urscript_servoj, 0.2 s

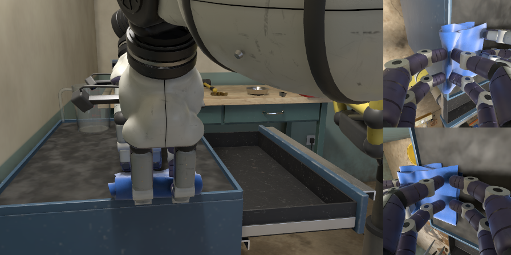R joints 112 0 -107 77 139 -55 137, 619 282 1003, -17 51 -84, 21 -82 -54, 8, tips 29 -17 234, 29 17 235, -29 16 234, -29 -16 234. L joints 122 81 -109 123 -64 72 -31, 546 409 1012, 15 -47 -87, 27 -83 49, 3, tips 29 17 234, 29 -12 231, -29 -14 232, -29 15 233. Torso joints 565. Camera 405 945 1242, 16 -96 -24, -99 -16 0
servoj([1.9473, 0.0011, -1.8704, 1.3486, 2.4220, -0.9546, 2.3928]) # right
rq_move(245) # right
set_thumb([0.029, -0.017, 0.234]) # right
set_index([0.029, 0.017, 0.235]) # right
set_middle([-0.029, 0.016, 0.234]) # right
set_ring([-0.029, -0.016, 0.234]) # right
servoj([2.1300, 1.4069, -1.9053, 2.1452, -1.1155, 1.2592, -0.5426]) # left
rq_move(251) # left
set_thumb([0.029, 0.017, 0.234]) # left
set_index([0.029, -0.012, 0.231]) # left
set_middle([-0.029, -0.014, 0.232]) # left
set_ring([-0.029, 0.015, 0.233]) # left
set_torso([0.565])

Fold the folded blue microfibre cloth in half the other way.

servoj([1.9481, 0.0017, -1.8745, 1.3563, 2.4168, -0.9384, 2.4046]) # right
rq_move(242) # right
set_thumb([0.029, -0.018, 0.234]) # right
set_index([0.029, 0.018, 0.235]) # right
set_middle([-0.029, 0.017, 0.234]) # right
set_ring([-0.029, -0.017, 0.234]) # right
servoj([2.1293, 1.4087, -1.9052, 2.1455, -1.1149, 1.2568, -0.5440]) # left
rq_move(255) # left
set_thumb([0.030, -0.009, 0.220]) # left
set_index([0.029, 0.021, 0.214]) # left
set_middle([-0.029, 0.021, 0.213]) # left
set_ring([-0.029, -0.023, 0.213]) # left
